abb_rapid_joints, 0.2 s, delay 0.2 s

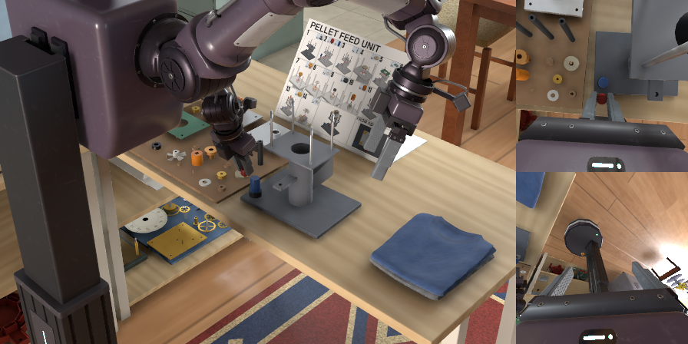R joints -1 135 -16 114 -76 51 153, 271 -440 1208, -36 17 -91, -73 -67 16, 110. L joints 62 28 -102 93 -53 -43 144, 459 72 870, 34 0 -94, 0 -100 0, 18. Torso joints 879. Base. Camera -654 -1083 1914, 59 59 -55, 70 -71 -1
T_ROB_R: MoveAbsJ [-1.0,134.5,-16.5,113.9,-76.4,50.9,152.8], vmax, fine, tool0;
T_ROB_R: g_MoveTo 110.0;
T_ROB_L: MoveAbsJ [62.4,27.9,-101.9,92.8,-52.5,-42.6,144.5], vmax, fine, tool0;
T_ROB_L: g_MoveTo 18.4;
Set_torso [879.3];
Set_base [0.0,0.0,0.0];

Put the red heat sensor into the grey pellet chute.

T_ROB_R: MoveAbsJ [-0.8,134.6,-16.5,114.1,-76.4,50.9,152.9], vmax, fine, tool0;
T_ROB_L: MoveAbsJ [63.8,16.9,-98.5,87.2,-60.2,-41.7,146.8], vmax, fine, tool0;
T_ROB_L: g_MoveTo 9.4;
Set_base [-0.1,0.1,0.0];
